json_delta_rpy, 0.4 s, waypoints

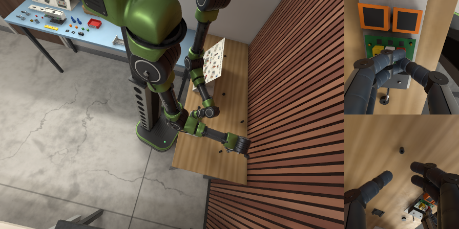R 583 -104 177, 0 0 -100, -59 -81 0, 27, tips 0 -23 145, 12 22 147, -12 22 147. L 292 -17 48, 0 0 -100, -96 -26 0, 0, tips 0 0 143, 12 -2 144, -12 -1 144. Base. Camera 254 -494 1069, -11 39 -91, 86 50 11

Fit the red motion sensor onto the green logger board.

{"right": {"position": {"x": 1.0, "y": -0.7, "z": -0.4}, "rotation": {"roll": 0.0, "pitch": 0.1, "yaw": 0.0}, "thumb": {"thumb_x": 0.0, "thumb_y": -0.3, "thumb_z": 0.1}, "index": {"index_x": 0.0, "index_y": 0.8, "index_z": -0.2}, "middle": {"middle_x": 0.0, "middle_y": 0.4, "middle_z": 0.1}}, "left": {"position": {"x": 0.2, "y": -1.5, "z": 22.9}, "rotation": {"roll": 0.2, "pitch": 0.2, "yaw": 0.4}, "thumb": {"thumb_x": 0.0, "thumb_y": 11.0, "thumb_z": 0.0}, "index": {"index_x": 0.0, "index_y": -9.2, "index_z": 0.3}, "middle": {"middle_x": 0.0, "middle_y": -10.8, "middle_z": 0.4}}, "base": {"forward": 0.1, "left": -0.5, "turn_left": -0.1}}
